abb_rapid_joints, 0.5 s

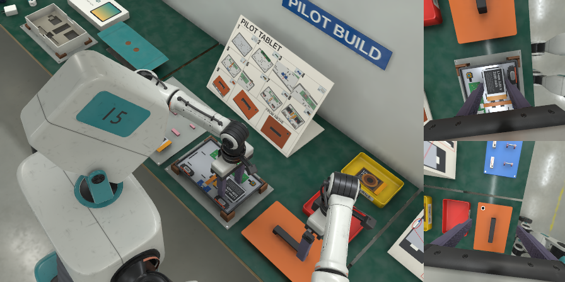R joints 104 51 -98 89 -81 94 -59, 502 -301 165, 0 0 -100, -99 -12 0, 128. L joints 82 14 -89 86 82 -88 -11, 465 19 41, 0 -1 -100, -99 -12 0, 62. Torso joints 355. Base. Camera -70 -549 1313, 37 47 -80, 80 -60 3
T_ROB_R: MoveAbsJ [104.3,51.0,-97.9,89.5,-81.1,93.6,-58.5], vmax, fine, tool0;
T_ROB_R: g_MoveTo 128.0;
T_ROB_L: MoveAbsJ [81.7,14.4,-88.9,86.2,82.1,-88.1,-11.5], vmax, fine, tool0;
T_ROB_L: g_MoveTo 61.5;
Set_torso [355.2];
Set_base [0.0,0.0,0.0];

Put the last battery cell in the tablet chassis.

T_ROB_R: MoveAbsJ [104.4,51.0,-97.9,89.6,-81.1,93.6,-58.5], vmax, fine, tool0;
T_ROB_L: MoveAbsJ [82.6,15.5,-88.0,87.8,83.1,-89.4,-11.1], vmax, fine, tool0;
T_ROB_L: g_MoveTo 61.9;
